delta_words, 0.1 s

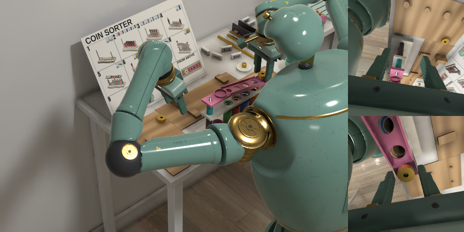R 278 1089 1506, 1 100 0, -55 1 83, 42. L 0 1030 1275, 26 94 22, -65 0 76, 55. Base. Camera 1241, 0 64 76, 100 0 0

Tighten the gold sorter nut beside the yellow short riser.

R right 0 close 2 L right 0 B500500500
